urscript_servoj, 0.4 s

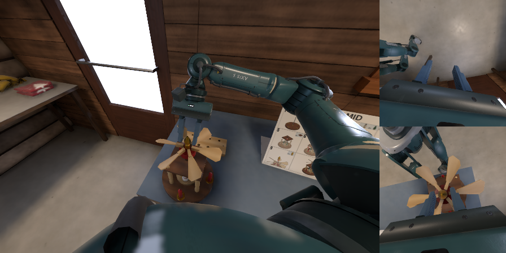R joints 83 44 -74 108 -62 95 -75, 354 -111 249, -39 31 -87, 60 80 1, 36. L joints 103 93 -83 110 97 -109 -45, 327 469 285, 0 -1 -100, 89 45 0, 51. Torso joints 397. Base. Head -20 43. Camera 107 -28 550, 68 -25 -69, -34 -94 0
servoj([1.4418, 0.7600, -1.2911, 1.8852, -1.0894, 1.6548, -1.3117]) # right
rq_move(172) # right
servoj([1.7948, 1.6278, -1.4526, 1.9274, 1.6882, -1.8956, -0.7823]) # left
rq_move(138) # left
set_torso([0.397])
set_base([0.000, 0.000, 0.0000])
set_head([-0.3501, 0.7581])

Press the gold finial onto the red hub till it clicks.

servoj([1.5169, 0.7855, -1.2325, 1.7953, -1.0092, 1.7822, -1.3521]) # right
servoj([1.7954, 1.6280, -1.4518, 1.9293, 1.6887, -1.8966, -0.7806]) # left
set_base([0.000, 0.000, -0.0005])
set_head([-0.3530, 0.7581])
